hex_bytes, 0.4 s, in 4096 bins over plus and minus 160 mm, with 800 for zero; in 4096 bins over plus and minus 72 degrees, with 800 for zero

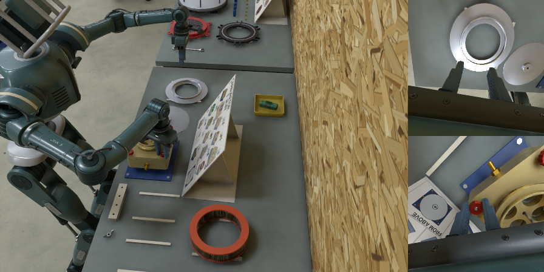R -164 1086 1065, -1 100 -1, -85 -1 53, 24. L -111 1046 1624, -2 98 -17, -10 -17 -98, 43. Base. Camera 2019, -1 68 73, 100 1 0

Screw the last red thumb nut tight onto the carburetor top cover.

8008008008047FBD19FFF8008008008008008009B0800800800
